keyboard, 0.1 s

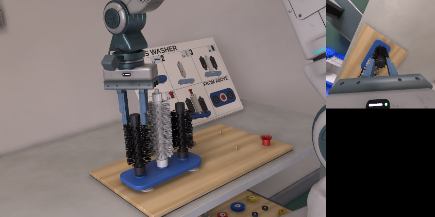R -82 261 784, 0 100 0, -97 0 26, 33. Camera 434, -2 29 96, 100 7 0

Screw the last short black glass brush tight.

> x6
